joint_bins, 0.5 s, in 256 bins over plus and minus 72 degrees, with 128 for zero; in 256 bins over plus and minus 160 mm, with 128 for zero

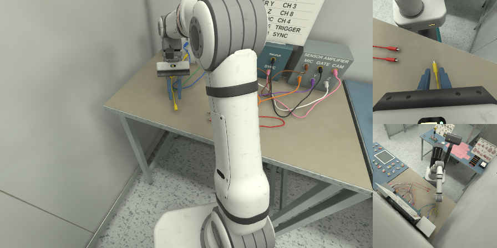R joints -8 25 89 7 95 -168, 502 90 50, -50 4 -87, 8 100 0, 22. Torso joints 307. Base. Head -10 49. Camera 0 137 475, 64 -11 -76, -17 -98 0

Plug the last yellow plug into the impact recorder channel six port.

126 128 136 126 120 123 50 128 128 128 128 128 128
